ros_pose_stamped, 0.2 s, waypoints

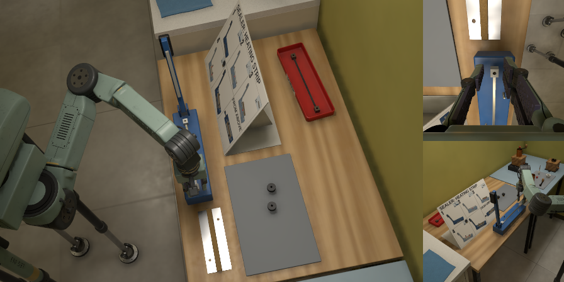R 577 178 101, 0 0 -100, -93 -37 0, 32. Base. Camera 884 -335 1351, -20 46 -86, 97 21 -12
pose: {position: {x: 0.5772, y: 0.1780, z: 0.1012}, orientation: {x: 0.828, y: -0.560, z: 0.001, w: 0.002}}
gripper: {position: 0.0325}
base: {forward: 0.0000, left: 0.0000, turn_left: 0.000}

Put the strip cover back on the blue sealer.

pose: {position: {x: 0.5906, y: 0.1530, z: 0.1031}, orientation: {x: 0.828, y: -0.560, z: 0.000, w: 0.002}}
